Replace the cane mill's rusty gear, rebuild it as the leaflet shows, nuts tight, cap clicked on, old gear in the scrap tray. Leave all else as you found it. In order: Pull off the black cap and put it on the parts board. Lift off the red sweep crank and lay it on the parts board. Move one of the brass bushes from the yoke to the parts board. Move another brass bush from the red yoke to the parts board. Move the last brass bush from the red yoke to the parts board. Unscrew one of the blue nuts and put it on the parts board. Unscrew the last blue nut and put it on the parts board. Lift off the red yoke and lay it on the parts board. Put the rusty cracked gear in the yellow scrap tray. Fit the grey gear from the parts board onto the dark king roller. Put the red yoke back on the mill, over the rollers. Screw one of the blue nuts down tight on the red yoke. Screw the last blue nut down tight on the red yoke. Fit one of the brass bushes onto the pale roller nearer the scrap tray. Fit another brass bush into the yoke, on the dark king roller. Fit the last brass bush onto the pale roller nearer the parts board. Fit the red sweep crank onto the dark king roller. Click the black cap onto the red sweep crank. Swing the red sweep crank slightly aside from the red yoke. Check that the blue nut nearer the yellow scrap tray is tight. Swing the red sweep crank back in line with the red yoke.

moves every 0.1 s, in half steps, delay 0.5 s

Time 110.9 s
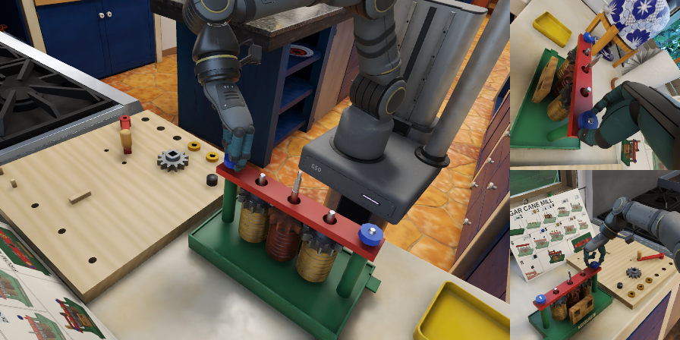C537 R500578358498600498540499409014t512520604i513556605m506536559e553525421

hold
hold
hold
hold
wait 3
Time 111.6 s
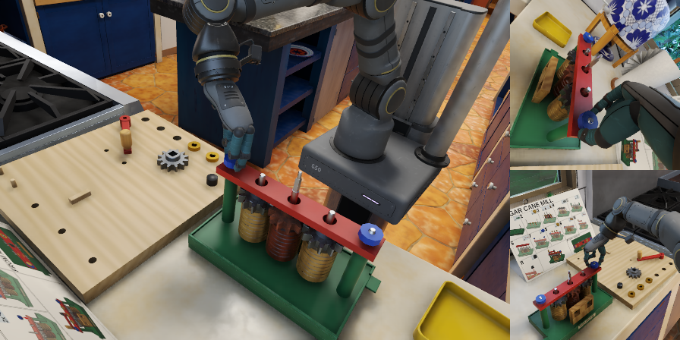C537 R500578358498600498540499409015t512520604i513556605m506538553e553525421

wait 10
R500498502500498500500
R500498502500486500500
R500498502500474500500
R500500500500464500500
R500500500500462500500
R500500500500462500500
R500498502500462500500
R498498502500462500500
R498498502500462498500
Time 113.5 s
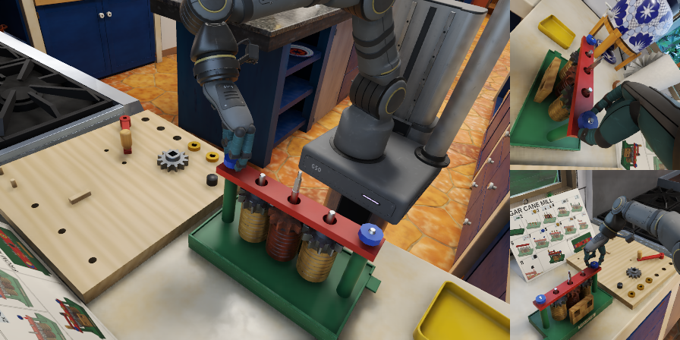C537 R500578358498600498547499412014t513520604i513557605m506538553e552526420

R498498502500466498500
R500500500500476500500
hold
R500498502
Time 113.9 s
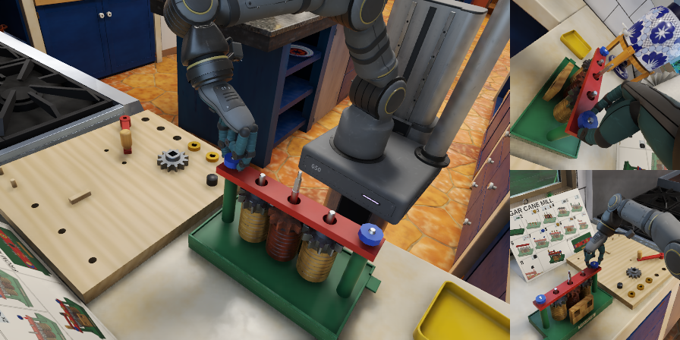C537 R500578358499600498564500423014t513520604i513556605m506538553e547530417

hold
hold
Rt499507498i501491498
R500500500t499502500i500498500
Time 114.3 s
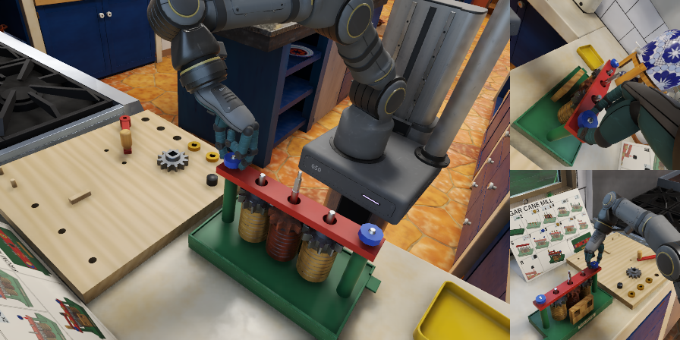C537 R500578358500600498580499440014t514521604i513557605m506538553e542535414

Rt500499500i500501500
Rt500499500i500501500
Rt500498500i500502500
Rt500498500i500502500
Rt500497500i500503500
Rm500500501
Ri500502500m500499505
Rt499499500m500499506
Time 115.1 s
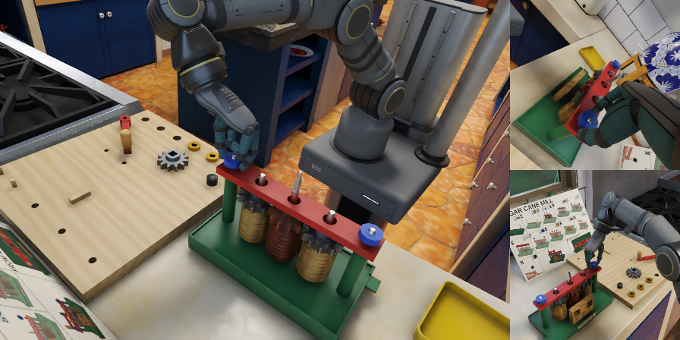C537 R500578358499600498581499441018t514518604i512559605m506538553e542536414

Ri500501500m500499506
Rm500500504
Rm500500503
hold
hold
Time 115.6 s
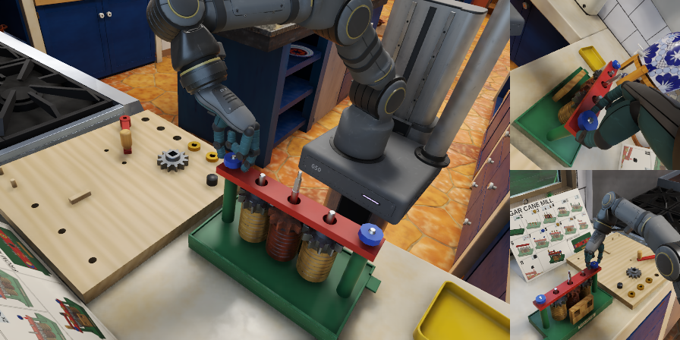C537 R500578358499600498581499441021t514516604i512562605m506537556e542536414

hold
hold
hold
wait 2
R500498502500504500500
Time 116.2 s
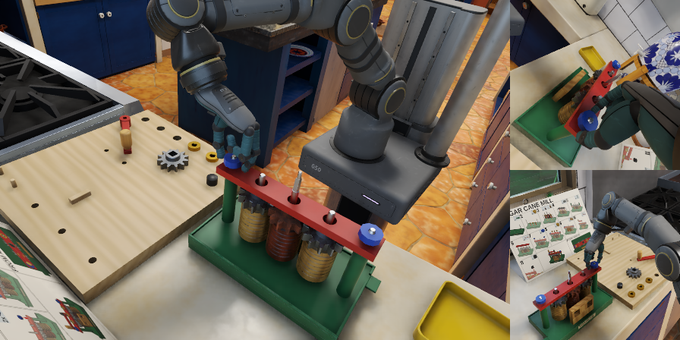C537 R500578358499600498581499441021t513515604i512563605m506536562e542536414

R500498502500526500500
R500498502500548500500
R500500500500564500500
R500498500500570500500
R498498500500572500500
R498498502500574500500
R500500500498576500500
R500500500498576500500
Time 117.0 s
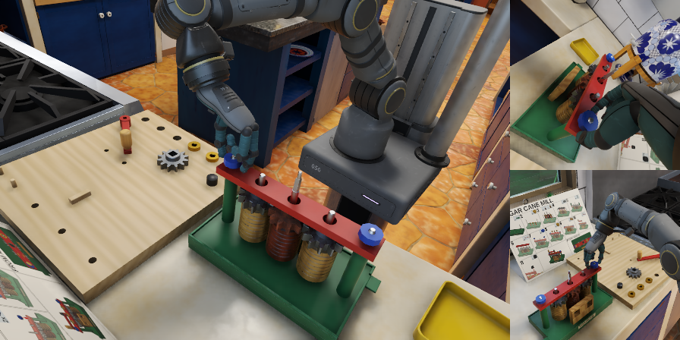C537 R500578358499600498569500428021t513515604i512563605m506536562e545532416

R500498500500576500500
R500498500500574500500
R500498500500574500500
R500500500500574500500
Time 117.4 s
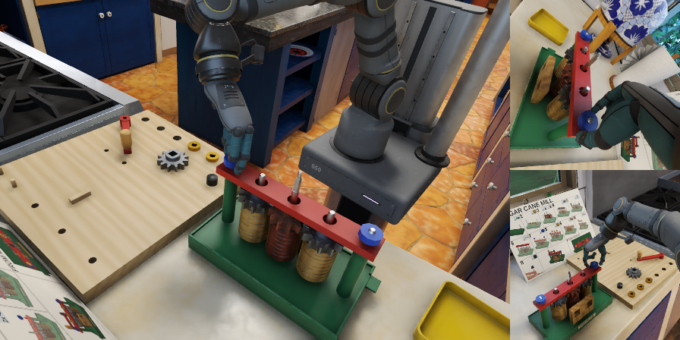C537 R500578358499600499531500405021t513515604i512563605m506536562e554524421

R500500500500572500500
R500498498500568500500
R500498498500564500500
R498498500500562500500
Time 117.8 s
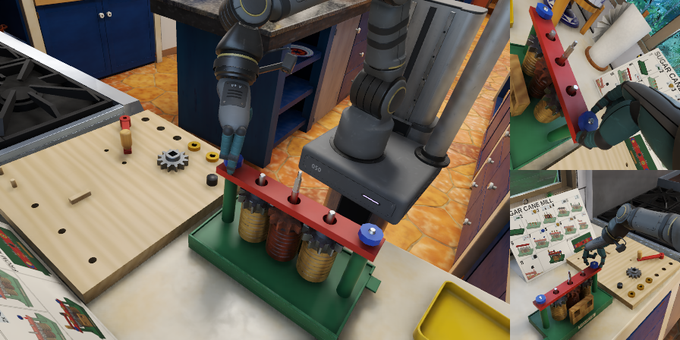C537 R501578358499600499485499401021t513515604i512563605m506536562e564519426

R498500500500562500500
R498500500500562500500
R498500500500562500500
R498500500500564500500
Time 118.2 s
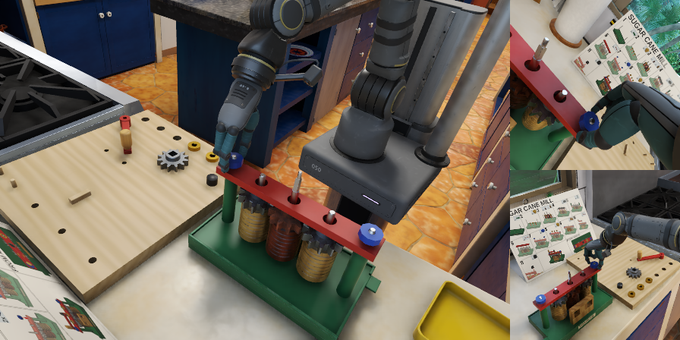C537 R501578357499600500445499417021t513515604i512563605m506536562e571516430

R498500500500568500500
R498498500500574500500
R498498500500576500500
R498498500500576500500
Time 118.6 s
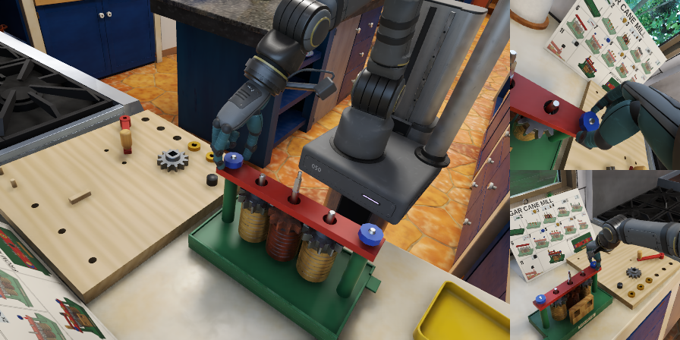C537 R501578357499600501418500443021t513515604i512563605m506536562e573516430

R498500500500576500500
R498500502500576500500
R498500502500576500500
R498500500500576500500
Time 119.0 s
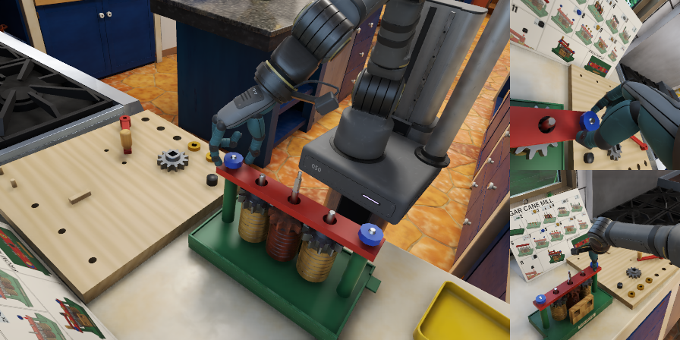C537 R501578357500600501402500481021t513515604i512563605m506536562e573517427

R498500500502564500500
R500502500502540500500
hold
R500500502
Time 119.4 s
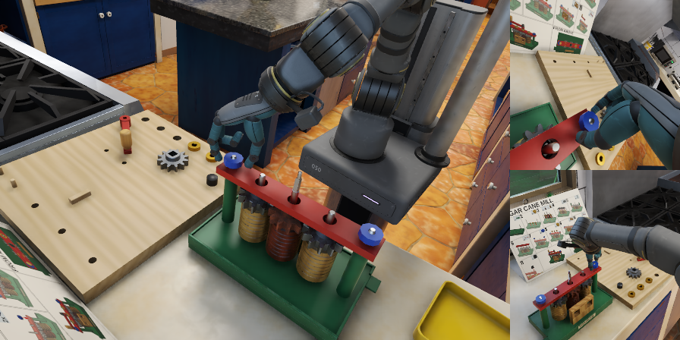C537 R500578357500600501404500527021t513515604i512563605m506536562e571520418

hold
hold
R498500500
hold
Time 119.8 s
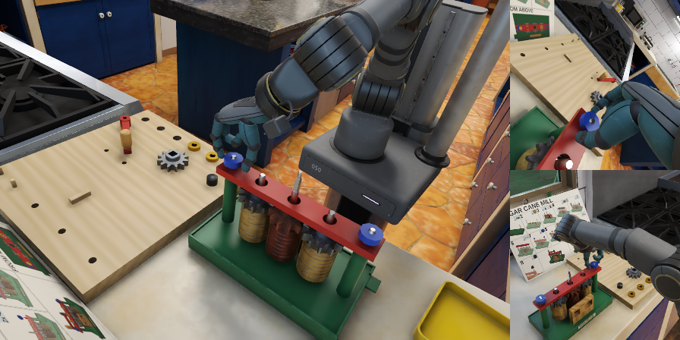C537 R500578357500600501419500558021t513515604i512563605m506536562e568525409

hold
Rt500505500i500495500
hold
Rt500505500i500494500
Rt500504500
Rt500500499i500498500
Rt500504499i501494499
Rt501508498i502490497m500500498
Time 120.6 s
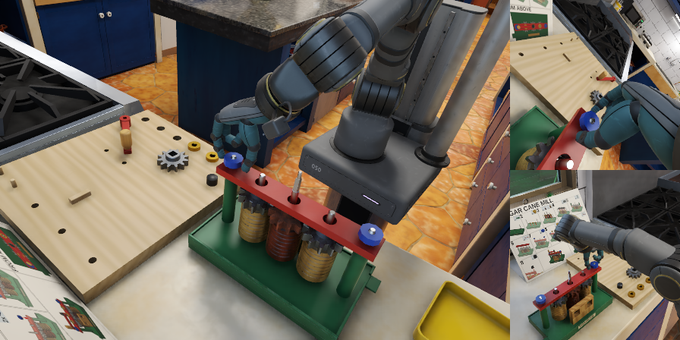C537 R500578357500600502419499559020t513516604i512562605m506536562e568525408

Rt501511498i502488497m500500497
hold
Rm500500497
Rm500500497
hold
Rm500500497
hold
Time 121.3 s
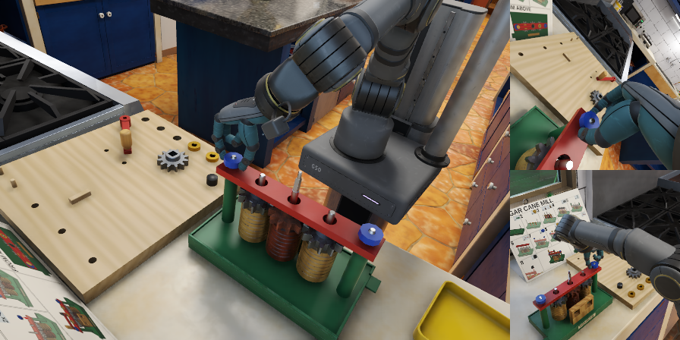C537 R500578357500600502419499559013t513521604i513557605m506536559e568525408

hold
Rm500501498
hold
hold
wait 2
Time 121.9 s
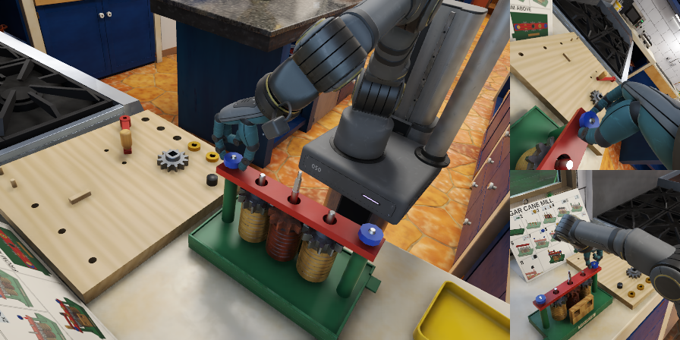C537 R500578357500600502419499559013t513521604i513557605m506536555e568525408

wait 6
R500498500500486500500
R498498500500454500500
R498498500500424500500
R500498500500406500500
R500498502498402500500
R500498502498402500500
R500498502500408500500
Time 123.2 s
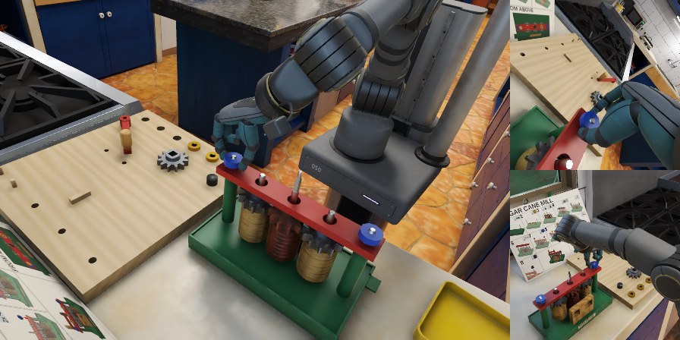C537 R500578357500600502417499555014t513521604i513558605m506537553e568525408

R498498500500416500500
R498498500500422500500
R498498500498426500500
R498498502500430502500
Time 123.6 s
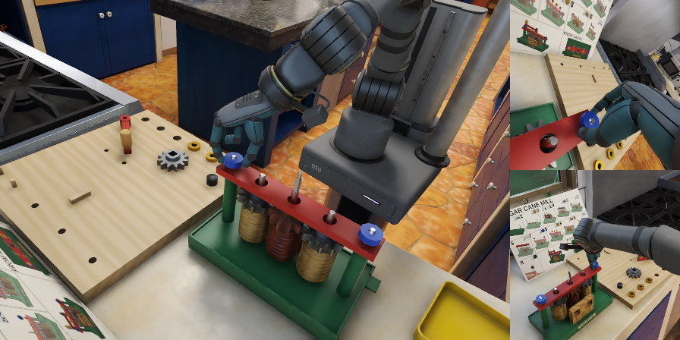C537 R501578357500600501400500503014t513521604i513557605m506537553e572519420

R498498502500434502500
R498500500500436500500
R498500500500436500500
R498500500500436500500t498510497m500500499
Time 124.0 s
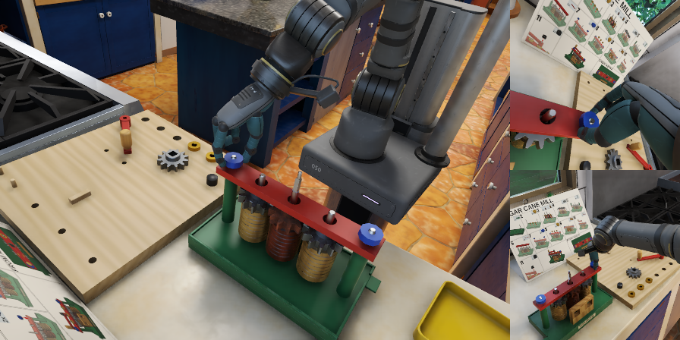C537 R501578357499600501412500453014t514521604i513557605m506537553e573516429

R498498502500428500500
R500500502500418500500
R500498502500408500500
R498498500500402500500
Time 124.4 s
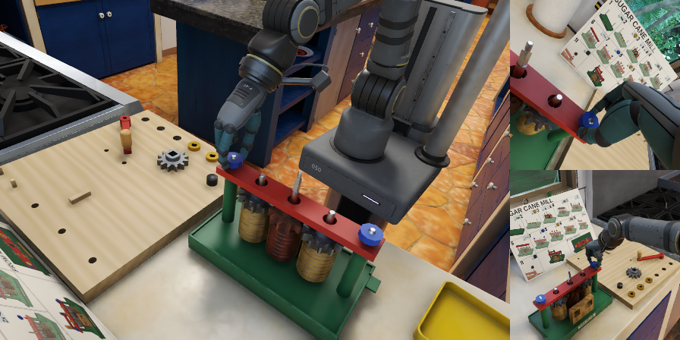C537 R501578357498600501437499422014t514521604i513557605m506537553e572516431

R498498500500402500500
R500500500500402498500
R500500500500408498500
R500500500500416498500
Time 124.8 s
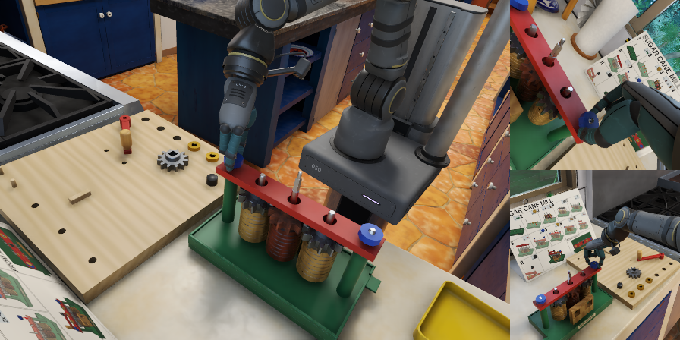C537 R501578358498600500477499403014t514521604i513557605m506537553e568517429

R500500502500422500500
R500500502502424500500
R500500502502438500500
hold
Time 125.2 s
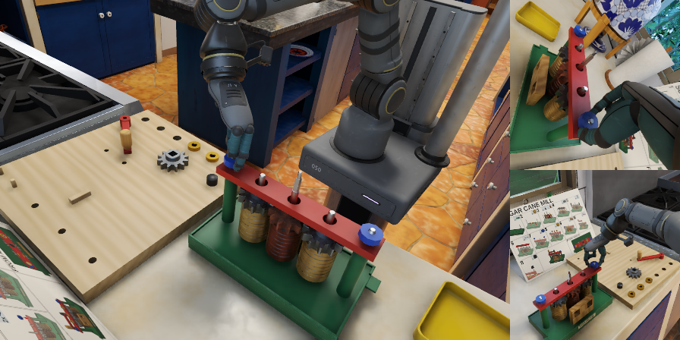C537 R501578358498600498535499406014t514520604i513556605m506537552e556522423

R500500502502486498500
hold
hold
R500500500
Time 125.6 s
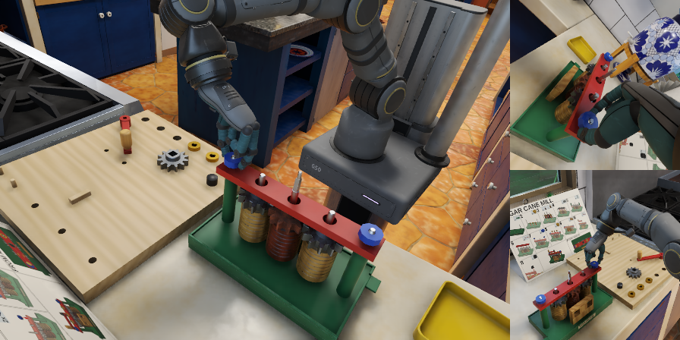C537 R500578358499600497574499433014t514520604i513556605m506537552e545531417

R500498500500500500500
hold
hold
hold
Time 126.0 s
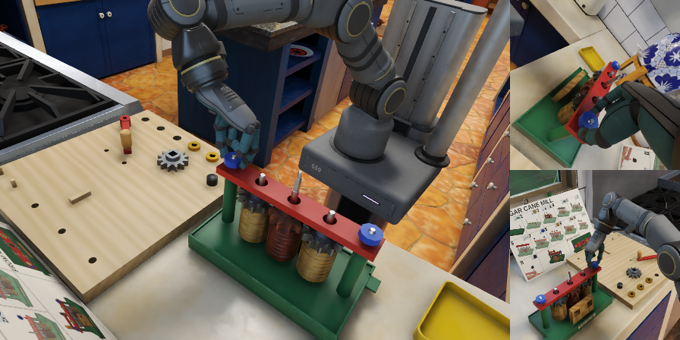C537 R500578358499600497581499441014t514520604i513556605m506537552e542535415

R498496500
hold
hold
R500500500
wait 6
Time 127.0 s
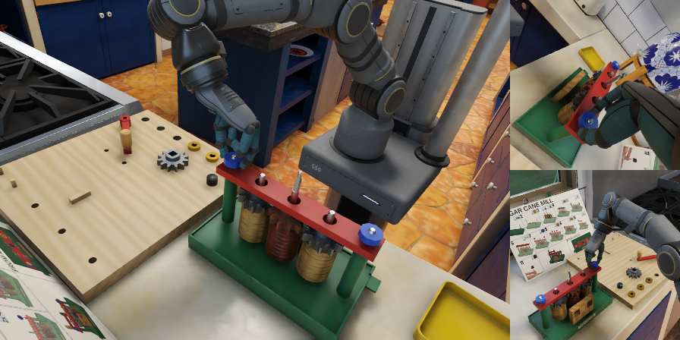C537 R500578358499600497581499441014t513520604i513556605m506537552e542535415

hold
hold
Rt500511498
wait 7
Rt500506499i501494499
Rt500501500i500499500
Rt500499500i500501500
Rt500498500i500502500
Rt500498500i500502500
Rt500498500i500503500
Rt500497500i500503500
Rt500498500i500503500m500499503
Rt499499500m500499506
Rm500498506
Ri500501500m499500505
Rm499501504
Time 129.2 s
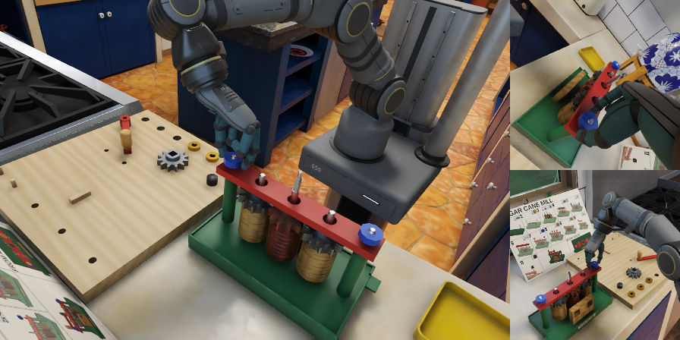C537 R500578358499600497581499441019t514517605i513560606m506537552e542535415

Rm500501503
hold
Rm500500501
Rm500500501
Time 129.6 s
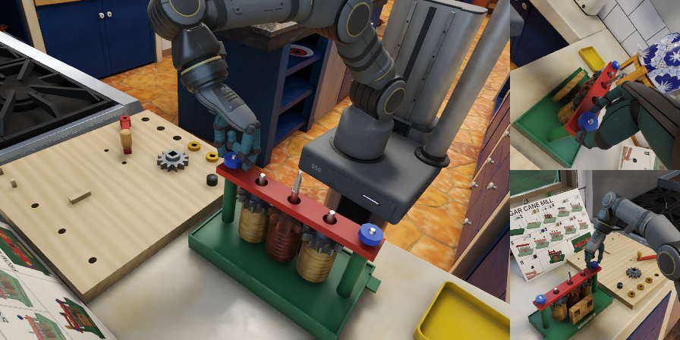C537 R500578358499600498581499441021t513516605i513562606m506536557e542535415

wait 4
R500500500500512500500
R498500500500534500500
R498498502500556500500
R498498502500568500500
R500498502500572500500
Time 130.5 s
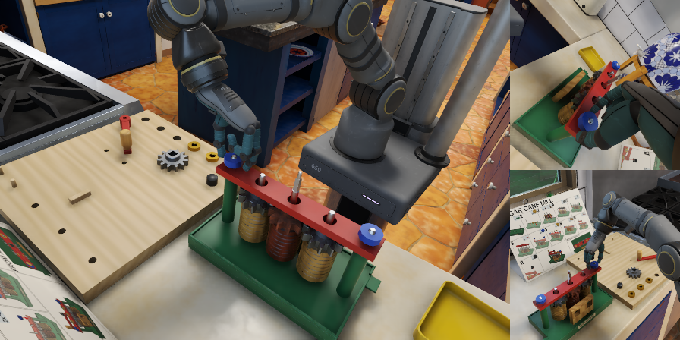C537 R500578358499600498581499441022t513515605i513563606m505537562e542535415

R500498500500574500500
R500498502500576500500
R500498502500576500500
R498500502500576500500
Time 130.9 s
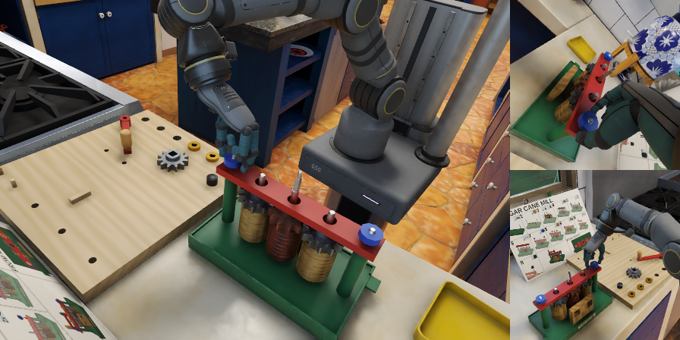C537 R500578358499600498566499425022t513515605i513563606m505537562e545531417

R498500500500574500500
R498500500500574500500
R500498500500574502500
R500498500500574502500
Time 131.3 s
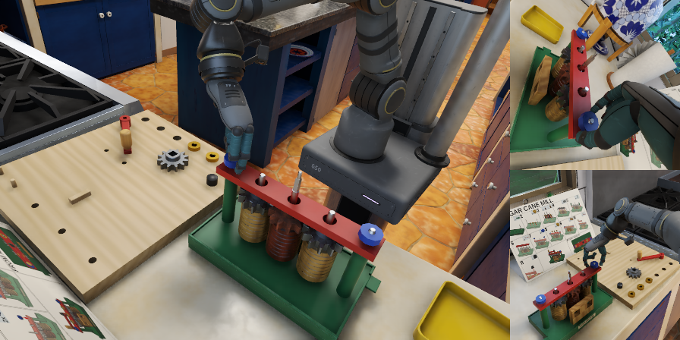C537 R501578358499600499526499403022t513515605i513563606m505537562e555523423

R500498500500570500500
R498498498498566500500
R498498498500562500500
R498500500500562500500
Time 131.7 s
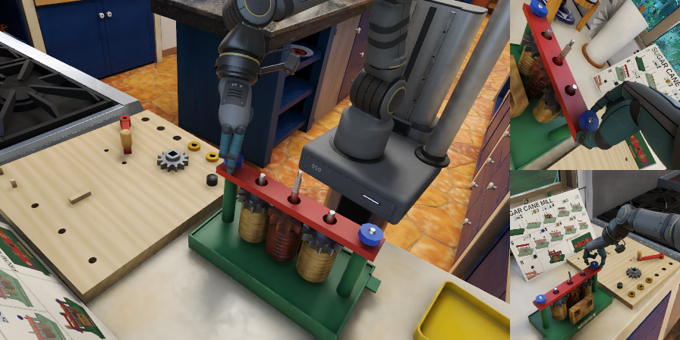C537 R501578358499600500480499402022t513515605i513563606m505537562e565518427

R498500500500562500500
R498500500500562500500
R498498498500562500500
R498498500500566500500
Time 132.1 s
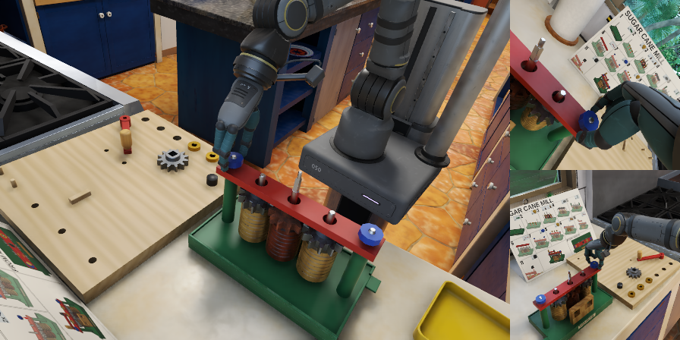C537 R501578358498600500441499419022t513515605i513563606m505537562e571516430

R498500500500572500500
R498500500500576502500
R498500500500576500500
R498500500500576500500
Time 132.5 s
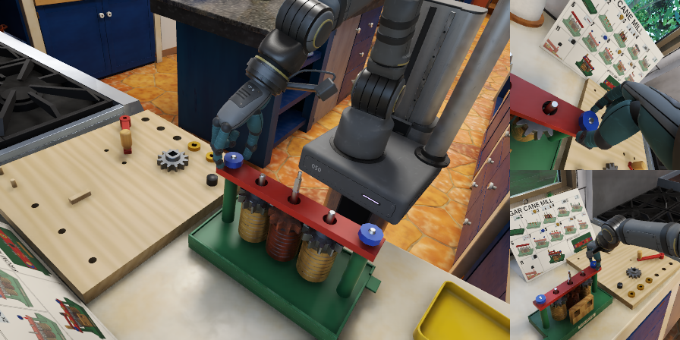C537 R501578357499600501416499446022t513515605i513563606m505537562e573516430

R498500500500576500500
R500500500500576500500
R500500500500576500500
R500500500500574500500
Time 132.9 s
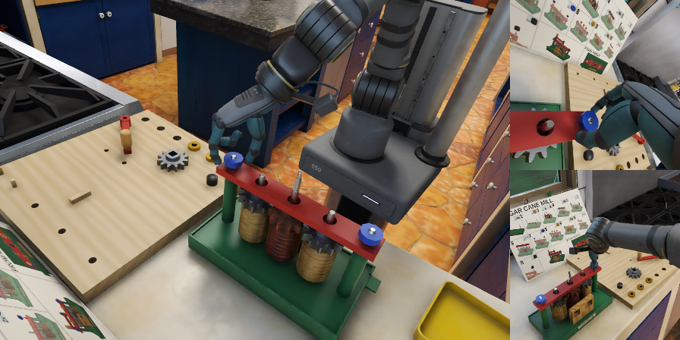C537 R501578357499600501401499486022t513515605i513563606m505537562e573517426

R498500498500554500500
R498500500500530500500
hold
hold
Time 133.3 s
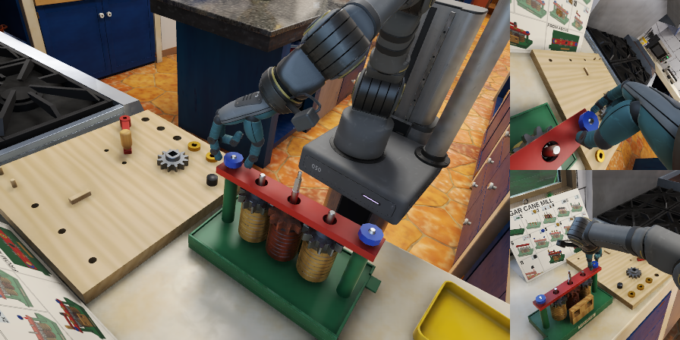C537 R500578357500600501405499532022t513515605i513563606m505537562e570520417

hold
hold
hold
Rt500505500i500495500
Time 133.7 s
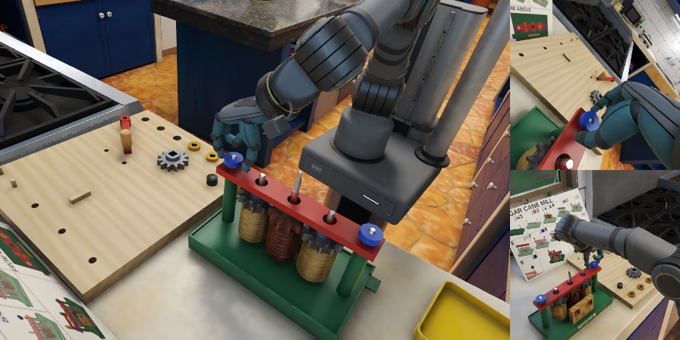C537 R500578357500600501420500559022t513515605i513563606m505537562e567525409

Ri500494500
Rt500505500i500494500
Rt500504500i500498500
Rt500502500
Rt500503499i500494498
Rt500507498i501489497m500500498
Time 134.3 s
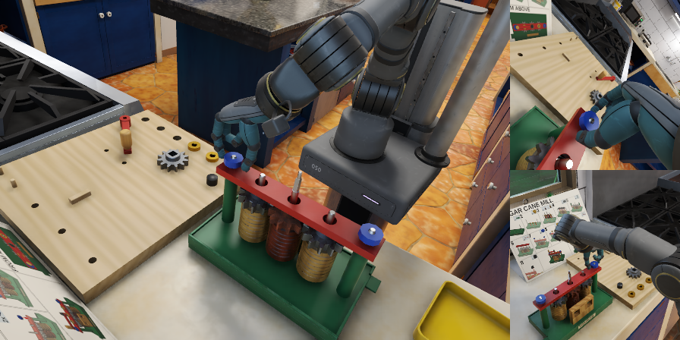C537 R500578357500600501420500559019t513518605i513561606m505537562e567525409

Rt500510497i501487496m500500497
hold
Rt501510498m500500497
Rm500500497
hold
Rm500500497
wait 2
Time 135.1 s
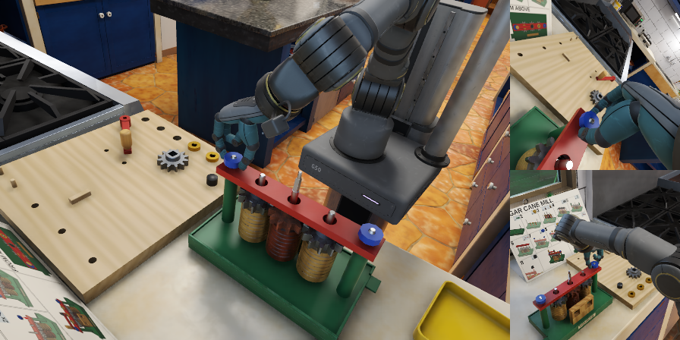C537 R500578357500600501420500559013t513521604i512557605m505537560e567525409

Rm500500498
hold
hold
Rm500501499
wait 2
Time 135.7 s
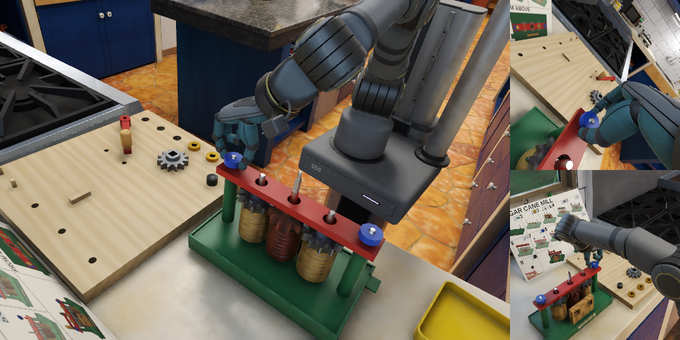C537 R500578357500600501419500559013t513521604i512557605m506537555e567525409

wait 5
R498498502500488500500
R498498502500456500500
R500498502500426500500
R500498502500408500500
R500498500500404502500
R500498500500402502500
R500498500500406500500
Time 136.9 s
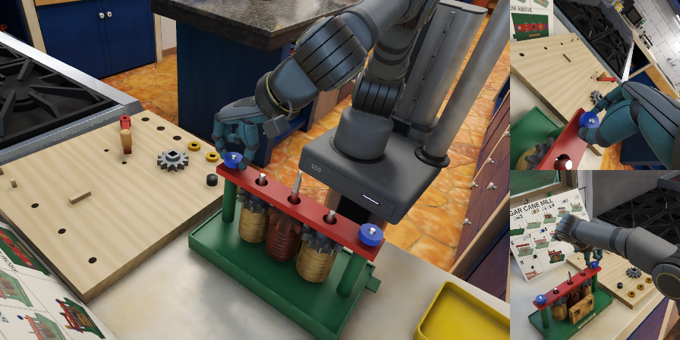C537 R500578357500600501417500556014t513521604i512557605m506538553e567525409

R500498500500414500500
R500498500500422500500
R500498500500428502500
R500498500500430500500
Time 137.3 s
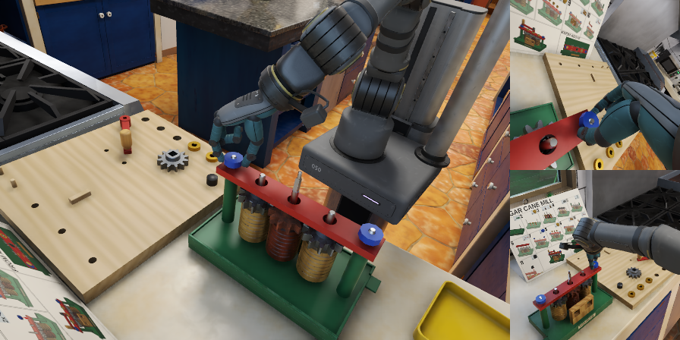C537 R500578357499600501400499505014t514521604i512557605m506538553e571519420

R498498502500432500500
R498498502500436500500
R498498502500438500500t499510498i502489498
R500500500500438500500
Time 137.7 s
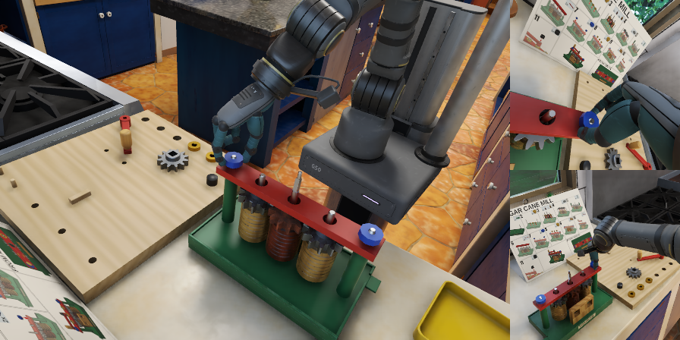C537 R501578357499600501411499455014t514521604i512557605m506538553e573516429

R498500500500432500500
R498500502500420500500
R498500502498410500500
R498500502498404500500
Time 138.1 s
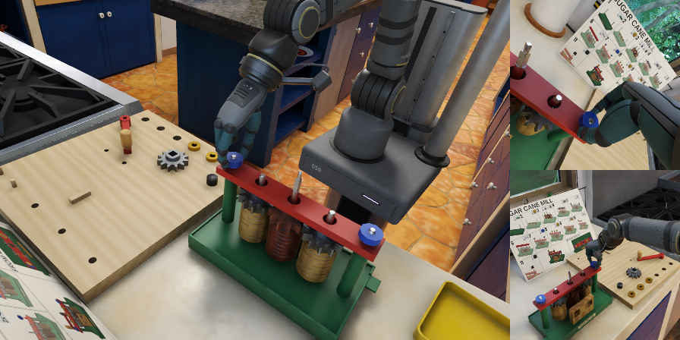C537 R501578358498600501436499423014t514521604i512557605m506538553e572516431

R498500500498402500500
R498500502500400500500
R498500502500404500500
R500500502500412500500
